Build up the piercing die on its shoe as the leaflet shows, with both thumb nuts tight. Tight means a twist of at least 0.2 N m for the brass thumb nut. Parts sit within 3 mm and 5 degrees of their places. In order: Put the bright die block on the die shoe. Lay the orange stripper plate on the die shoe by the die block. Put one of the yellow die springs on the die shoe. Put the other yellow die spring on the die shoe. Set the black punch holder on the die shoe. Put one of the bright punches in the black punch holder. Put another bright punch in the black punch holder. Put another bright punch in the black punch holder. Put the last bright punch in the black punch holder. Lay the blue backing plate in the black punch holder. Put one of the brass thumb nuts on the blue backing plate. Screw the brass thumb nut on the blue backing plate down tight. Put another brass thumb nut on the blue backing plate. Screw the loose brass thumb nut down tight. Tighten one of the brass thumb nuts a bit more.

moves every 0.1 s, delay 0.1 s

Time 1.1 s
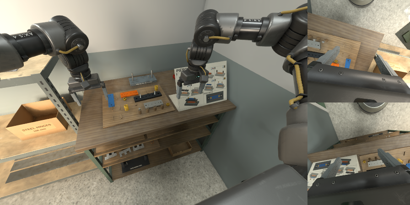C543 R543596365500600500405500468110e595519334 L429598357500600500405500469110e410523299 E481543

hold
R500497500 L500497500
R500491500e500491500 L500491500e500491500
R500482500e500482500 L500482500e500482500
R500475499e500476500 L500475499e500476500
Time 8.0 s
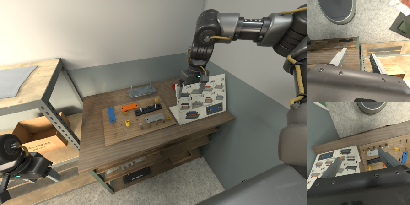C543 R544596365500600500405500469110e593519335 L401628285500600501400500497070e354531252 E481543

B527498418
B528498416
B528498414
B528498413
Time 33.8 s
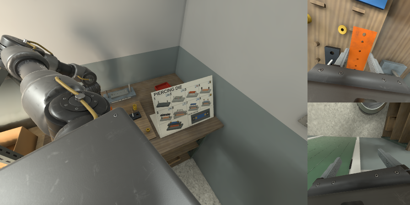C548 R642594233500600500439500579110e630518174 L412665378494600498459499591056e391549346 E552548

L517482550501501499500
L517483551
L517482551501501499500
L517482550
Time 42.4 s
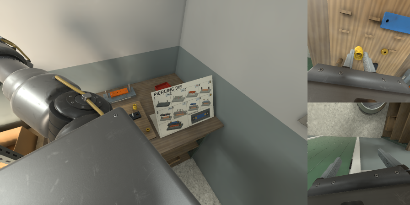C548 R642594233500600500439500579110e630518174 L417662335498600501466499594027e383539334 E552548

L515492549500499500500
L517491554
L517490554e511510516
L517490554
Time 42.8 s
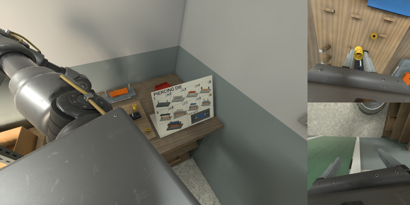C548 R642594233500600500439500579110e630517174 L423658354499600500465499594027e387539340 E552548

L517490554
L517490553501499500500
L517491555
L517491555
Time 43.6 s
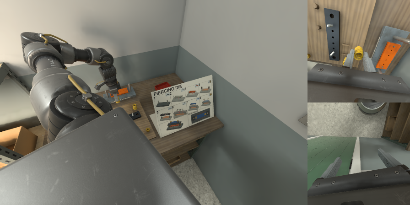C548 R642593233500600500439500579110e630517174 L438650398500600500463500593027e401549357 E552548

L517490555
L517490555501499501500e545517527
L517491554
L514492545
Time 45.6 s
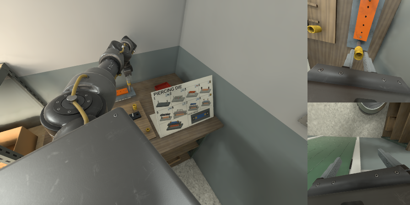C548 R642594233500600500439500579110e630517174 L451649439499600500461500592027e460565378 E552548

L500528500
L500531500
L500530500
L500525500
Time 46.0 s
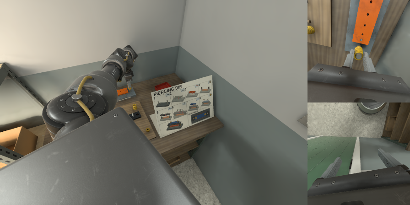C548 R642594233500600500439500579110e630517174 L451660439499600500461500592027e461573376 E552548

L500518500
L500509500
L500503500
hold
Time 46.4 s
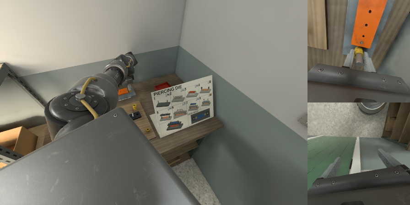C548 R642594233500600500439500579110e630517174 L451666440499600500461499592027e461579375 E552548

hold
hold
L500502500500500500514
hold
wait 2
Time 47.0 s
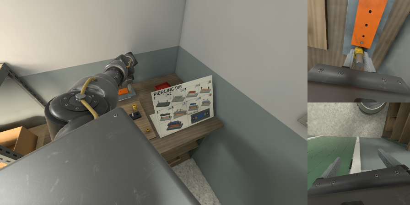C548 R642594233500600500439500579110e630518174 L451667440499600501461499592031e461579375 E552548

hold
hold
L500494499
L500488500
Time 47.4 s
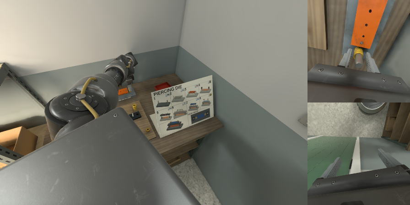C548 R642594233500600500439500579110e630517174 L451667439499600500461499592041e461579375 E552548

L500481500
L500475500
L500474500
L500478499
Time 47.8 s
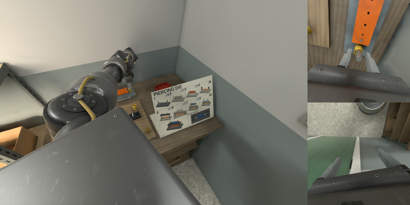C548 R642594233500600500439500579110e630517174 L451660440499600501461499592041e461574376 E552548

L500486499
hold
hold
L500500500
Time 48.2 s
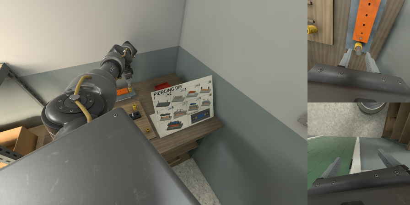C548 R642594233500600500439500579110e630517174 L451654440499600501461499592041e460569377 E552548

hold
hold
R500495499e500496500 L500495499e501496500
R500488500e500488500 L500487499e501488500
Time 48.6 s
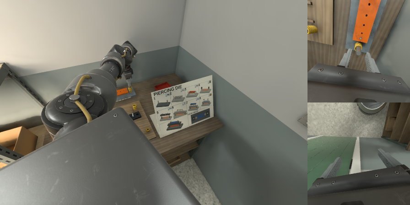C548 R642594233500600500439500579110e630518174 L451654440499600500461499592041e460569377 E552548

R500479500e500479500 L500479500e501480500
R500473500e499474501 L500473500e500474500
R499471499e499474500 L500471500e499472501
R499475499e499476500 L500474499e499475500
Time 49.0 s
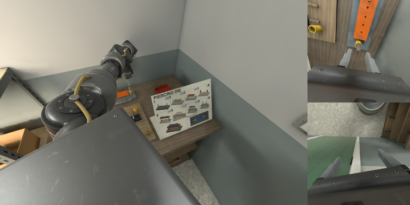C548 R642593233500600500439500579110e630518174 L451653440499600500461499592041e460570377 E552548

R500477500e500478500 L499477499e500477500
R500479500e500478501 L499479500e501479500
R500482500e501480501 L500482500e501480499
R500490500e501487500 L500490500e501488499
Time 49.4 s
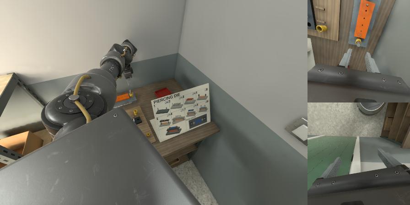C548 R642593233500600500439500579110e630517174 L451653439499600500461499592041e460569377 E552548

hold
hold
L501499500
hold
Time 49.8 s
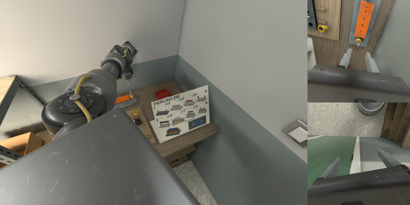C548 R642594233500600500439500579110e630518174 L451654439499600500461499592041e460570377 E552548

hold
L501504493500499500500e486494500
L504507485e467491499
L506508480500499500500e451489496
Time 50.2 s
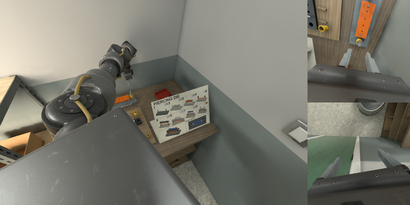C548 R642594233500600500439500579110e630518174 L452656436499600500460500592041e454568377 E552548

L508509473500499500500e444495491
L511513465500497500500e447497488
L514515459500496499500
L516518454499496499500
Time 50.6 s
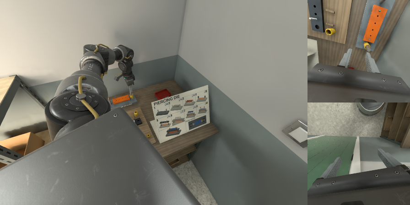C548 R642594233500600500439500579110e631518174 L455660426498600501458499591041e438566374 E552548

L516520451499497499500
L516522450499497499500
L515521451499496499500
L514521453499496499504
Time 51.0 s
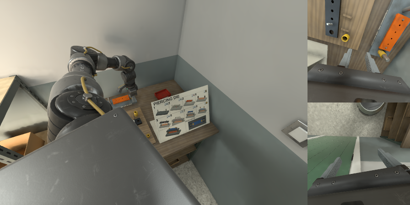C548 R642594233500600500439500579110e630518174 L462669405499600501453499588041e424566370 E552548

L510520465
L506519480499499499500
L504513492
L501505497499499500497
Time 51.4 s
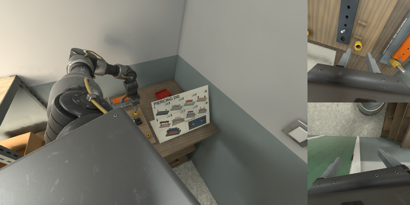C548 R642594233500600500439500579110e630518174 L465676395500600500451500587045e424568369 E552548

L500501499500500500500
hold
hold
L500499500
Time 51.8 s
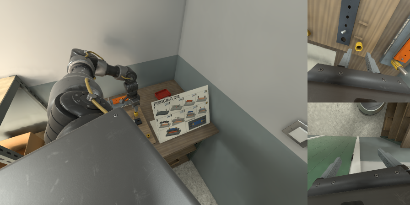C548 R642594233500600500439500579110e630518174 L465677394500600500451500587042e424569369 E552548

hold
hold
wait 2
L500508500
L500517500500500501500
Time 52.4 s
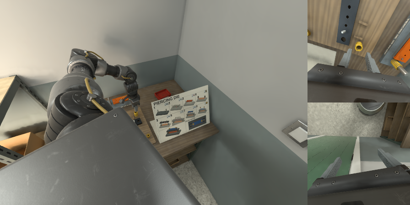C548 R642594233500600500439500579110e630518174 L465677394500600500451500587042e424569369 E552548

L499525500
L500526501
L500523500
L500516500501500500500
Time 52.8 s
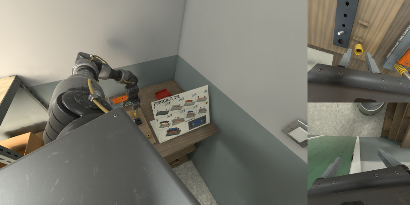C548 R642594233500600500439500579110e630518174 L465685395499600500451500587042e428574370 E552548

L499509499
hold
hold
L500499500500500500474
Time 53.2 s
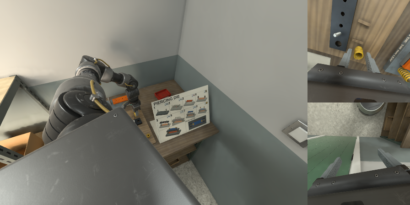C548 R642594233500600500439500579110e630518174 L465690395499600500451499587042e429577369 E552548

hold
hold
hold
hold
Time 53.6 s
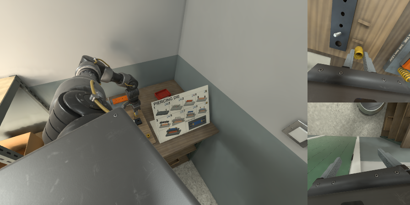C548 R642594233500600500439500579110e630518174 L465690394499600500451499587026e429577369 E552548

hold
L500499500
L500493500
L500487500e497489502
L500482500
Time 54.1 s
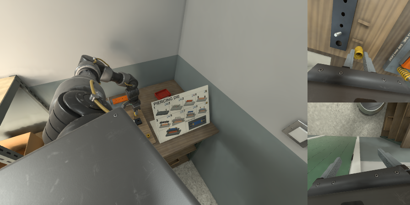C548 R642594233500600500439500579110e630518174 L465688395499600501451499587026e429576369 E552548

L500481500
L500487499
hold
hold
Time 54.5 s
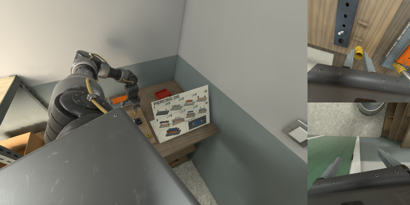C548 R642594233500600500439500579110e630517174 L465682395499600501451499587026e427571370 E552548

hold
hold
L490496505
L478492510500501500500
